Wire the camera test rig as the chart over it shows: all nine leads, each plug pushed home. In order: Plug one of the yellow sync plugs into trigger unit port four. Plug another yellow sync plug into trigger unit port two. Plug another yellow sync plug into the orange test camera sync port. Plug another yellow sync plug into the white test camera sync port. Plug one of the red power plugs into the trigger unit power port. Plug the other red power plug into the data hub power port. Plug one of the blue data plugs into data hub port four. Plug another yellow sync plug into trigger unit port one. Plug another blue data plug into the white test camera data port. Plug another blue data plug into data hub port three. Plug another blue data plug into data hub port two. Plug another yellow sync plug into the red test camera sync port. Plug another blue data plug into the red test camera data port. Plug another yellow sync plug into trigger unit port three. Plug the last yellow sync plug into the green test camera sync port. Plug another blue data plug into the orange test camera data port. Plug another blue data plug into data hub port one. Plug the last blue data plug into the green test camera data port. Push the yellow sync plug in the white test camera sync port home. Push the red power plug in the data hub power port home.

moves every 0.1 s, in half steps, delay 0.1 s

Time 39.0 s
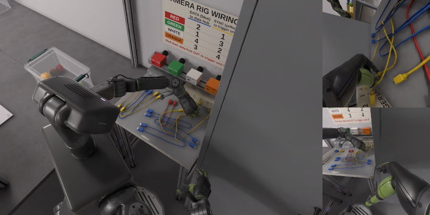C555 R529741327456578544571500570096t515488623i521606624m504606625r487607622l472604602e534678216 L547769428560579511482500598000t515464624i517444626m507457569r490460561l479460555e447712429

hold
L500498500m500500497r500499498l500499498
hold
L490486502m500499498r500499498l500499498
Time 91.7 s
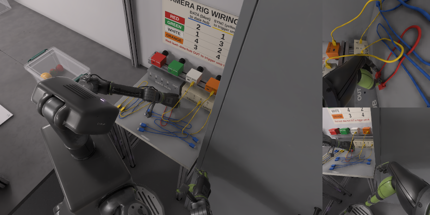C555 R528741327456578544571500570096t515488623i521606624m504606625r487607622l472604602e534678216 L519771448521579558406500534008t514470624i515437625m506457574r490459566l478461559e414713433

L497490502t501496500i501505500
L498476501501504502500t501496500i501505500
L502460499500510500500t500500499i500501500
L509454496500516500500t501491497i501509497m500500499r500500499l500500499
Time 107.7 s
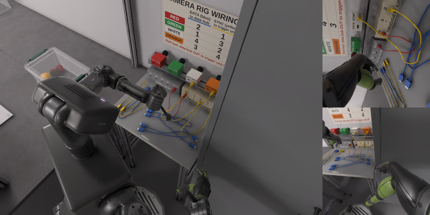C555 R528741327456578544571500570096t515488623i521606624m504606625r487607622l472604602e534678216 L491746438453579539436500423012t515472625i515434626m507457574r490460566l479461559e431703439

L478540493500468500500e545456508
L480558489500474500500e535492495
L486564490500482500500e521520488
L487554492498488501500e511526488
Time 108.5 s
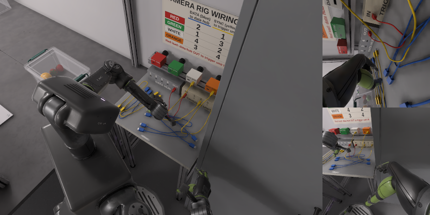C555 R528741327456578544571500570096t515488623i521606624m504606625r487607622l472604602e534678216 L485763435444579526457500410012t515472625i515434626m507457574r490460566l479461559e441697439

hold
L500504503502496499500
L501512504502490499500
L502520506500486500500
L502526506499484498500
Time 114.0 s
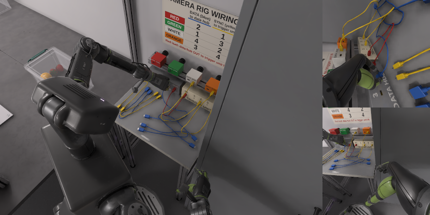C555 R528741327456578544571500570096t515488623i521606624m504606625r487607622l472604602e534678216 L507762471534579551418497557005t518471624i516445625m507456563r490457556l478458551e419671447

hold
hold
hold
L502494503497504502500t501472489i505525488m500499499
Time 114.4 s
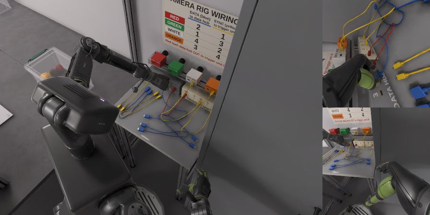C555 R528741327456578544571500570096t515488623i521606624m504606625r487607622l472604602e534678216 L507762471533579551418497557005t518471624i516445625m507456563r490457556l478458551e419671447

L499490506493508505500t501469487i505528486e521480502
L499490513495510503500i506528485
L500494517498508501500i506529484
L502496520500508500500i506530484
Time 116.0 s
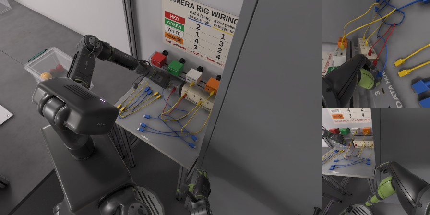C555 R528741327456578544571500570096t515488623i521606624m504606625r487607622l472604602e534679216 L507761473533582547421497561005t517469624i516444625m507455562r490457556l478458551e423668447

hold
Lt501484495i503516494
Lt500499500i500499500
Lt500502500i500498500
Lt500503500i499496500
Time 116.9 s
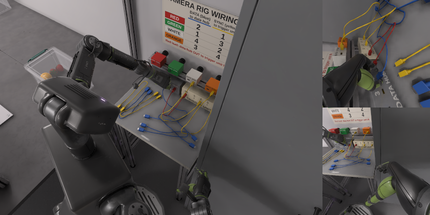C555 R528741327456578544571500570096t515488623i521606624m504606625r487607622l472604602e534679216 L508761473534582547421498561016t516476624i515434626m507456565r490459558l478459553e422669447

L497494495t499496500m499500507r500500503l500500503
L492488489r500500502l500500503
L485484479502502499500r500500502l500500502
L478480472503504498500r500500502
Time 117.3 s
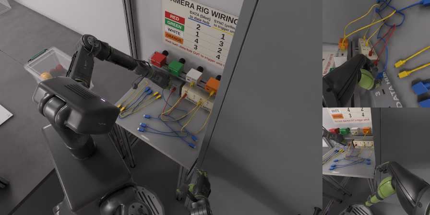C555 R528741327456578544571500570096t515488623i521606624m504606625r487607622l472604602e534678216 L507760472534582547421498561013t515473624i515433626m506458572r490460562l478460557e421668447

L472482466505512494500m500499501r500500502
L466488465508520490500r500500502l501500501
L460502467508526487500t500498499i500504499l501501501
L457520467508526487500t500491498i501510497m500500499r500500499l501500500
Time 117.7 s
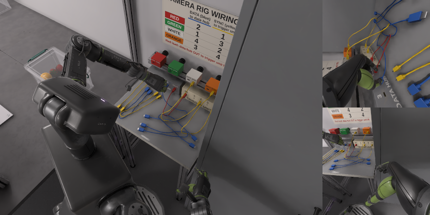C555 R528741327456578544571500570096t515488623i521606624m504606625r487607622l472604602e534678216 L501757465543577547428499569013t515473624i515433626m506457574r490460565l479460559e411668446

L464528474508522490500t500497500i501504499m500500501r500500501l500500501
L478526486506516491500t501492498i502508498m500500498r500500499l500500499
L491518494t501486496i502513496m500500497r500500497l500500497
L497508495500502497500t500500501i499498500m500500501r500500501l500501500
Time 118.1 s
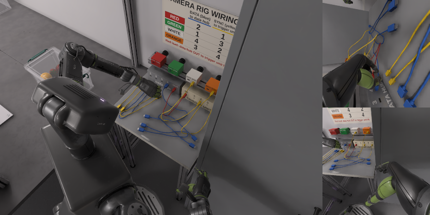C555 R528741327456578544571500570096t515488623i521606624m504606625r487607622l472604602e534679216 L495762460555571543439500579001t516465623i517442623m506457573r490460565l479461559e402675444

Lt499508503i498491503l500500502
Lm500500502r500500502l500500502
Lm500500501
L498502501t500502500
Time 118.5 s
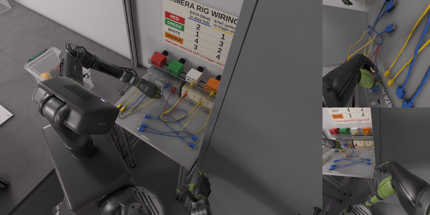C555 R528741327456578544571500570096t515488623i521606624m504606625r487607622l472604602e534679216 L495763460556571543439500579008t515469625i515437625m506457574r490460566l479461559e402676444

L498508501
L500516500
L502524499
L502526499
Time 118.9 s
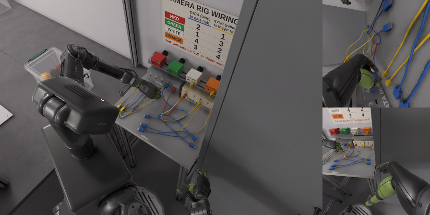C555 R528741327456578544571500570096t515488623i521606624m504606625r487607622l472604602e534679216 L495765460556571543439500579009t515470624i515436625m506457575r490460566l479461559e403678444

L499526498
L499520498
L499512498
L499506498
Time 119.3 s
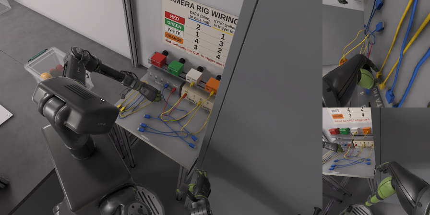C555 R528741327456578544571500570096t515488623i521606624m504606625r487607622l472604602e534679216 L495771460556571543439501579009t515470624i515436625m506457575r490460566l479461559e405681444

hold
L497502500t501501500i500499500
hold
Lt501495500i501505500
Li501504500
L494500499i501505500
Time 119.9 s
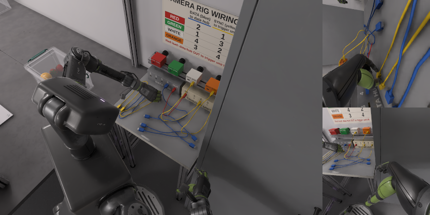C555 R528741327456578544571500570096t515488623i521606624m504606625r487607622l472604602e534679216 L495771460556571543439501579009t514470624i515437625m506457575r490460566l479461559e406682444

L489496495t501495500i501507500
L479490488
L470482477t500499500i500504500
L464474469500498500500t501491497i502510496m500500498
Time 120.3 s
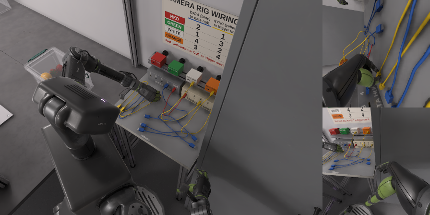C555 R528741327456578544571501570096t515488623i521606624m504606625r487607622l472604602e534679216 L493771459556571543439501579001t515465625i516441626m506457575r490460566l479461559e403681444

L463464465500496500500t502481493i503519492m500500497r500500497l501500497
L477450467500492500500t503474489i505524488m500500497
L501434470500486500500m500500497r500500497
L525428473500484500500t503474489i505524489m500500497r500500497l501500498
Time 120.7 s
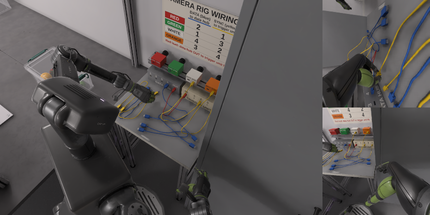C555 R528741327456578544571500570096t515488623i521606624m504606625r487607622l472604602e534679216 L486763452554571545436500577000t515464624i516443625m506457572r490460563l479461557e393676441

L548442474500484500500m500500497r500500497l501500498
L568462475500488500500m500500497r500500497l500500498
L582488474498494501500m500500497r500500497l500500498
L594504473500496500500e589514526
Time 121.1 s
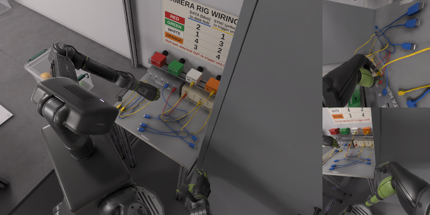C555 R528741327456578544571500570096t515488623i521606624m504606625r487607622l472604602e534679216 L496751447549571551428500569000t515464624i516443625m506456569r491460560l479461555e394673442

L597512474m500500497r500499498l500499498e600522521
L598512473e600522513
L597514471500498500500
L595512472m500499498r499499499l500499499
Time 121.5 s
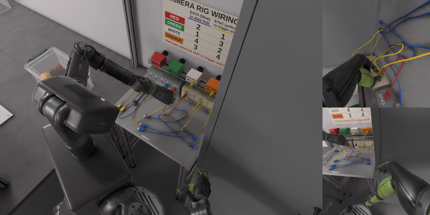C555 R529741327456578544571500570096t515488623i521606624m504606625r487607622l472604602e534678216 L514753443548571552426500568000t515464624i516443625m506456566r491460558l479460553e415677446

L584516480500496500500i505526488m500499498
L569516493500492500500
L548516510502488499500r500499499l500499499
L528518519500484497500
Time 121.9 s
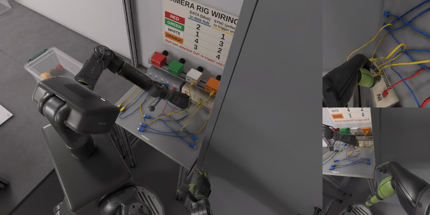C555 R529741327456578544571501570096t515488623i521606624m504606625r487607622l472604602e534678216 L536757438545571553424500565000t515464624i516443626m507455563r490459557l478459551e434681445

L515514519499486498500
L509508513500492500500r500498499
L505502507
L498500501
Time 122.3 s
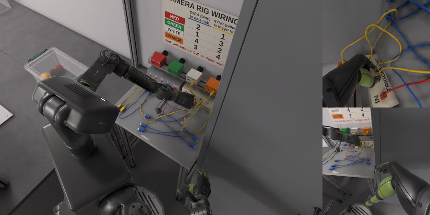C555 R528741327456578544571500570096t515488623i521606624m504606625r487607622l472604602e534678216 L541761442541571557418500558000t515464624i516443626m507455563r490458556l478458551e439685443

hold
hold
hold
L502498503500496500500
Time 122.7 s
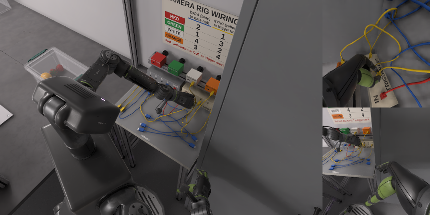C555 R528741327456578544571500570096t515488623i521606624m504606625r487607622l472604602e534678216 L541761442541571557418500557000t515464624i516443626m507455563r490457555l478458551e439686443

L506500505
L506500505498496501500
L503498505
L502496506500500500500
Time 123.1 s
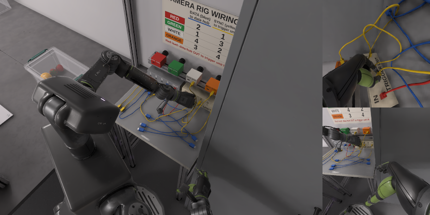C555 R528741327456578544571500570096t515488623i521606624m504606625r487607622l472604602e534678216 L542761443539572558417500555000t515464624i516443626m507455563r490457555l478458551e441686443

L500498507
L501498509
L503498508
L503498505
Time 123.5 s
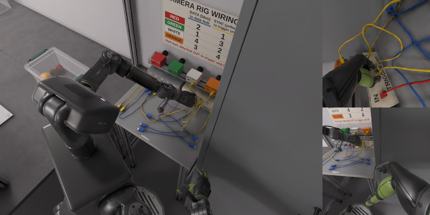C555 R528741327456578544571500570096t515488623i521606624m504606625r487607622l472604602e534678216 L542761445539572558417500555000t515464624i516443626m507455563r490457555l478458551e441685443

hold
hold
hold
L501498512498504501500t503471487i505528486
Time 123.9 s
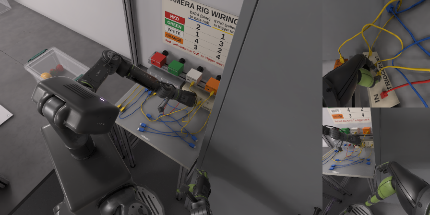C555 R528741327456578544571500570096t515488623i521606624m504606625r487607622l472604602e534678216 L543761445539572558417500556000t515464624i516443626m507455563r490457555l478458551e442685443

L502496520497508502500t504469486i506531484
L504494527498510501500t504469485
L504496527500510500500i506531483
L505498531502506499500
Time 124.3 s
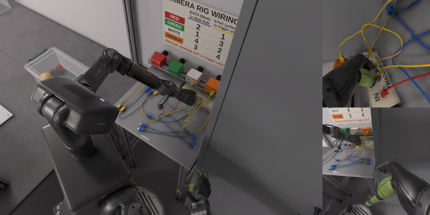C555 R528741327456578544571500570096t515488623i521606624m504606625r487607622l472604602e534678216 L543761447541573554420501560000t516464624i516443626m507455563r490457555l478458551e443683443

L506498533503504500500t503469485
L503498529503502500500
hold
hold
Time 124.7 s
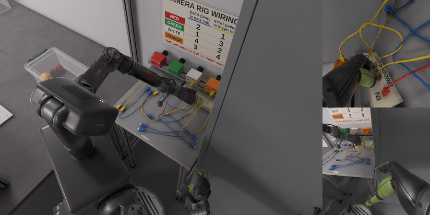C555 R528741326456578545571500570096t515488623i521606624m504606625r487607622l472604602e534678216 L544761448544573552424500565000t517462624i516443626m507455563r490457555l478458551e444681443

L503498525
L504498512502488499500
L503498500502480499500
L502498499500486500500
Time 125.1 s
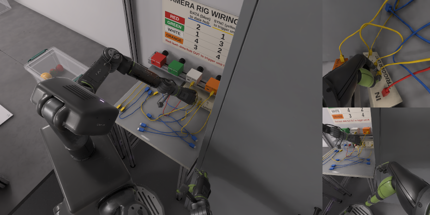C555 R528741327456578544571500570096t515488623i521606624m504606625r487607622l472604602e534678216 L544761448542573554421500561000t517463624i516443626m507455563r490457555l478458551e443682443

L501498502500494500500
hold
hold
hold
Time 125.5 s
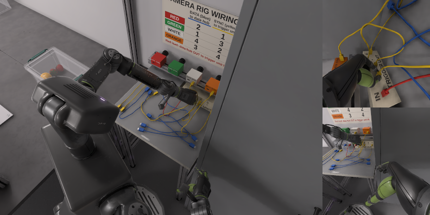C555 R528741327456578544571500570096t515488623i521606624m504606625r487607622l472604602e534678217 L544761447539573556418500557000t516463624i516443625m507455563r490457555l478458551e443683443

Lt503470486i506531484
Lt502478490i504523489m500500502r500501502l500501501
Lt500494498i501507497m500503504r500502506l501502505
Lt499506500i498494499m500501509r500501506l501503506
Lt499507500i498492500r500502508l500501505
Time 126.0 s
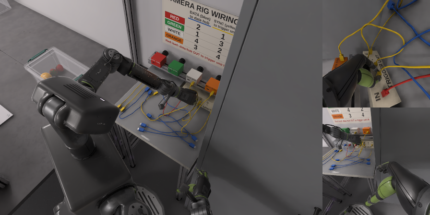C555 R528741327456578544571500570096t515488623i521606624m504606625r487607622l472604602e534678216 L544761447539573556418500557000t516464624i517443625m507456565r490458558l478459552e443683443

Lt499508500i498492500m500499506l500501504
Lt499504501i499496501l500500504
Lt500501500i500499500l501500504
L496496498i500501500l501500504
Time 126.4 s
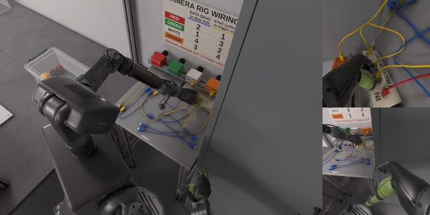C555 R529741327456578544571500570096t515488623i521606624m504606625r487607622l472604602e534678216 L544761448539573556418500557010t515471624i515435625m507456573r490460565l478461558e443683443

L491492491
L485486481
L472482466500496500500l500500499
L456478451500490500500
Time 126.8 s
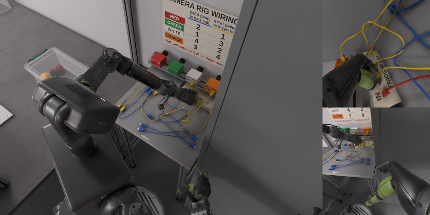C555 R529741327456578544571500570096t515488623i521606624m504606625r487607622l472604602e534678216 L543760446539573556418500557010t515471624i515435625m507456574r490460566l479461562e441682443

L440482435498482501500l500500498e463506506
L429486430498474501500t500502500i500498500e466510504
L425490435498468501500e476518500
L427492448498464501500e486520498
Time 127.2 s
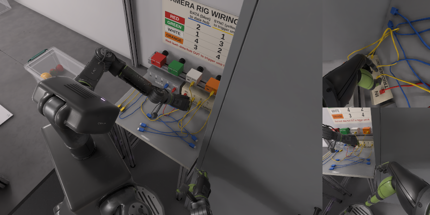C555 R528741327456578544571500570096t515488623i521606624m504606625r487607622l472604602e534678216 L532756435533574559413500549010t515471624i515435625m507456574r490460566l479461561e433684445

L434498468498454501500
L439502486497444502500
L443502499497440502500
L443502503496438501500
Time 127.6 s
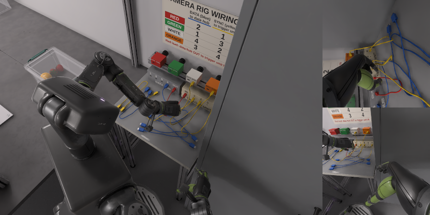C555 R528741327456578544571500570096t515488623i521606624m504606625r487607622l472604602e534678216 L515755426509575565401501514013t515473624i515434625m507456574r490460566l479461560e432689444

L442502504496436501500e521528488
L440502505497436500500e522526487
L441502507497438500500e518524487
L440506505497440500500e511526488
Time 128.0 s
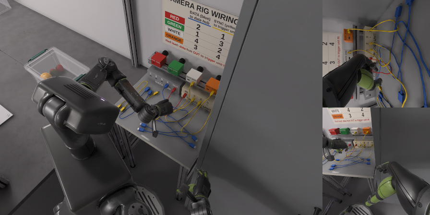C555 R529741327456578544571500570096t515488623i521606624m504606625r487607622l472604602e534678216 L501756426480578560405501467013t515473624i515434625m507456574r490460566l479461560e435695441

L441514507498446501500e502526489
L447522508498454501500e496524491
L460526506500468500500
L473526504500482500500
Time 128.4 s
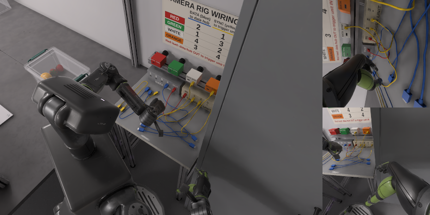C555 R529741327456578544571500570096t515488623i521606624m504606625r487607622l472604602e534678216 L488759427459579546426500433013t515473624i515434625m507456574r490460566l479461560e435700439

L487514502
L494504502
hold
hold
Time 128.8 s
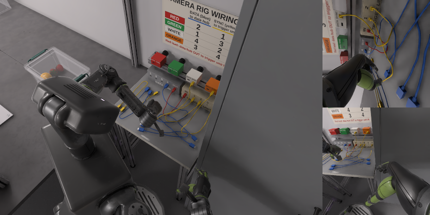C555 R528741327456578544571500570096t515488623i521606624m504606625r487607622l472604602e534678216 L484763428455579542431500427013t515473624i515434625m507456574r490460566l479461560e434702439

L507506493500490500500t500496500i500505500
L514516488500482500500
L515524487500482500500t500496500i500505500
L512530489500486500500t500497500i500504500
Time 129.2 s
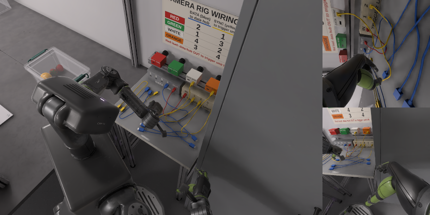C555 R528741327456578544571500570096t515488623i521606624m504606625r487607622l472604602e534678216 L485764427453579540435500424010t515471624i515436625m507456574r490460566l479461560e437705437

L507528495500492500500t500497500
L500522500t500497500i500502500
L498512501i500504499l500500499
Lt501496499i501506498
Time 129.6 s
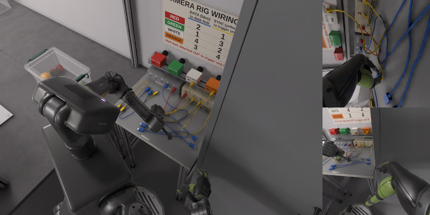C555 R529741327456578544571500570096t515488623i521606624m504606625r487607622l472604602e534678216 L488771425450579536442500418003t515467624i516441626m507456574r490460566l479461560e440709434

Lt501500499i500501499
Lt501507500i499490500
Lt501512500i499484501
Lt501513501i499486501
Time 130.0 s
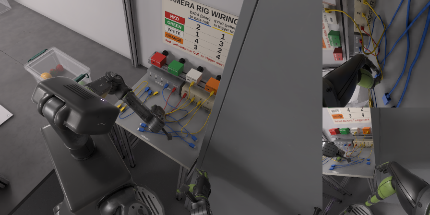C555 R529741327456578544571500570096t515488623i521606624m504606625r487607622l472604602e534678216 L488771425450579536442500419003t514467623i516442624m507456574r490460566l479461559e440709433

Lt501512501
Lt502511501
Lt502509501
L494500499t501500501i500504500
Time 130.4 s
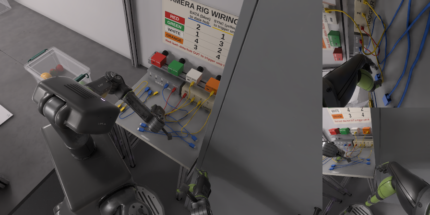C555 R529741327456578544571500570096t515488623i521606624m504606625r487607622l472604602e534678216 L488771425450579536442500419019t514476623i515428625m507456574r490460566l479461559e440709433

L490500502t501494500i501506499
L483502507t500497501i500504500
L478504513t500494499i500506499
L477504516t501486496i502514496m500500497r500500497l500499498
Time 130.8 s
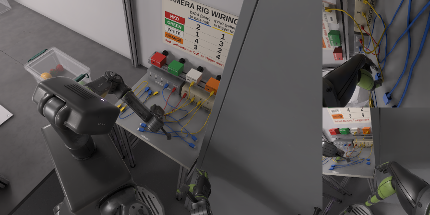C555 R529741327456578544571500570096t515488623i521606624m504606625r487607622l472604602e534678216 L487771425450579536442500419015t516475624i516433625m507456574r490460566l479461559e439709434

Lt499498500i500502500m499500500r499500500l500499500
L490504510t500493499i501506499m500500499r500500499l500499499
Lt499503501i499497501m500500502r500500502l500500501
Lt500492499i501508498m500500499r500500499l501500499
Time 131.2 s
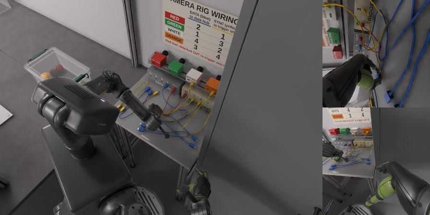C555 R529741327456578544571500570096t515488623i521606624m504606625r487607622l472604602e534678216 L485771427450579535442500419006t516469623i516438624m506456573r490460565l478460559e437708435

Lt501482495i503517494m500500497r500500497l501500498
Lt501479493i503521492
Lt502478492i503519492m500500497r500500497l501500498
L495494503m500500497r500500497l500500498
